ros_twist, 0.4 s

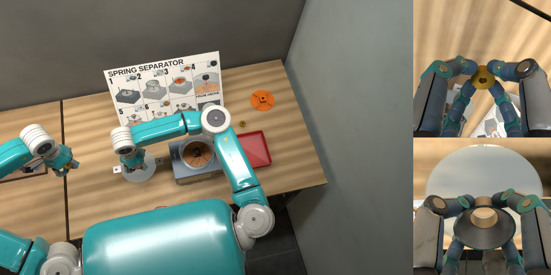R 368 63 102, 0 0 -100, -71 -71 0, 29, tips 0 -20 124, 23 0 123, 0 23 123, -20 0 123. L 374 274 200, 0 0 -100, 37 93 0, 20, tips 0 17 122, 16 0 122, 0 -17 122, -18 0 122. Base. Camera -77 -110 1246, 39 -8 -92, -21 -98 -1

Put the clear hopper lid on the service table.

right_twist: {linear: {x: -0.003, y: 0.000, z: -0.075}, angular: {x: 0.00, y: 0.00, z: 0.00}}
right_gripper: {position: 0.014}
right_thumb: {thumb_x: 0.000, thumb_y: 0.000, thumb_z: 0.000}
right_index: {index_x: -0.002, index_y: 0.000, index_z: -0.001}
right_middle: {middle_x: 0.000, middle_y: 0.000, middle_z: 0.000}
right_ring: {ring_x: 0.000, ring_y: 0.000, ring_z: 0.000}
left_twist: {linear: {x: 0.000, y: 0.000, z: 0.000}, angular: {x: 0.00, y: 0.00, z: 0.00}}
left_gripper: {position: 0.005}
left_thumb: {thumb_x: 0.000, thumb_y: 0.000, thumb_z: 0.000}
left_index: {index_x: 0.000, index_y: 0.000, index_z: 0.000}
left_middle: {middle_x: 0.000, middle_y: 0.000, middle_z: 0.000}
left_ring: {ring_x: 0.000, ring_y: 0.000, ring_z: 0.002}
cmd_vel: {linear: {x: 0.000, y: 0.000}, angular: {z: 0.000}}
